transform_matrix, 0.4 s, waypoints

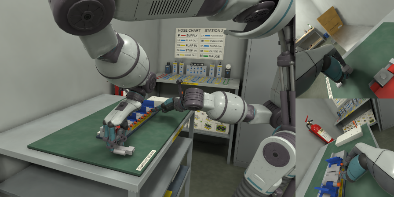R 510 133 63, 72 55 -42, 49 -84 -24, 12, tips 22 35 153, 23 81 155, 9 55 93. L 287 493 50, 0 0 -100, 29 -96 0, 8, tips 21 -38 153, 24 -80 155, 9 -54 87. Base. Camera -385 861 424, 78 -58 -25, -59 -80 2
right matrix: 0.486 0.490 0.724 0.510 0.033 -0.838 0.545 0.133 0.873 -0.241 -0.423 0.063; gripper: 0.012; thumb: 0.022 0.035 0.153; index: 0.023 0.081 0.155; middle: 0.009 0.055 0.093
left matrix: 0.958 0.286 0.002 0.287 0.286 -0.958 0.003 0.493 0.002 -0.002 -1.000 0.050; gripper: 0.008; thumb: 0.021 -0.038 0.153; index: 0.024 -0.080 0.155; middle: 0.009 -0.054 0.087
base: 0.000 0.000 0.000

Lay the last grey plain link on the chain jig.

right matrix: 0.481 0.502 0.719 0.517 0.036 -0.831 0.556 0.138 0.876 -0.241 -0.418 0.063; index: 0.023 0.082 0.155
left matrix: 0.996 0.089 -0.002 0.312 0.089 -0.996 -0.002 0.471 -0.002 0.002 -1.000 0.092; gripper: 0.000; thumb: 0.022 -0.043 0.152; index: 0.023 -0.076 0.154; middle: 0.009 -0.054 0.084
